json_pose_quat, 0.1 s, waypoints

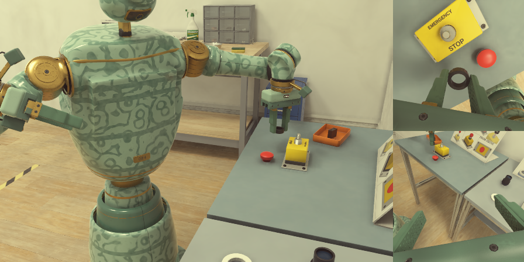R 451 -266 1099, 24 85 -47, 93 -7 35, 110. L 422 346 939, 0 0 -100, -17 -99 0, 32. Base. Camera 1137 -410 1345, -78 50 -38, 54 84 -2
{"right": {"position": [0.451, -0.266, 1.099], "rotation": [0.223, -0.565, -0.644, -0.466], "gripper": 0.110}, "left": {"position": [0.422, 0.346, 0.939], "rotation": [0.002, 0.996, -0.085, 0.002], "gripper": 0.032}, "base": [0.000, 0.000, 0.000]}

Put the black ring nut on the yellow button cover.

{"right": {"position": [0.451, -0.266, 1.100]}, "left": {"position": [0.472, 0.358, 0.967], "rotation": [0.002, 1.000, 0.029, 0.000], "gripper": 0.019}}
